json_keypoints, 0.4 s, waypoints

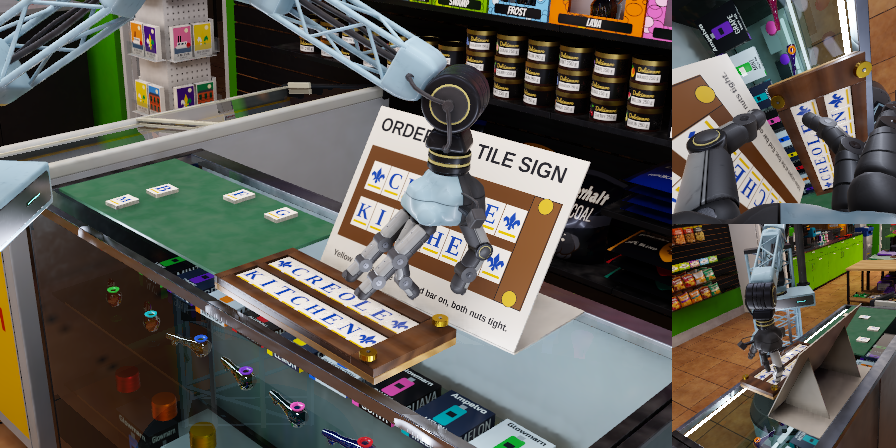R 872 -71 97, -5 -2 -100, -93 -37 5, 50, tips 0 -37 176, 30 124 157, 0 36 178, -30 123 159. Camera 817 -1238 678, -7 92 -39, 100 8 1
{"arm": {"points": [877.8, -69.6, 217.3, 904.5, -58.4, 95.7, 840.0, -84.4, 99.1], "thumb": [0.0, -37.3, 175.8], "index": [30.3, 124.4, 157.3], "middle": [0.0, 35.7, 178.3], "ring": [-30.3, 122.8, 158.8]}}

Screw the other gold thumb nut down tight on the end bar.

{"arm": {"points": [812.7, -64.4, 260.5, 844.3, -51.3, 138.8, 770.3, -81.2, 142.6], "thumb": [0.0, -42.4, 175.7], "index": [30.3, 124.7, 157.2], "middle": [0.0, 40.3, 177.8], "ring": [-30.3, 125.2, 157.1]}}
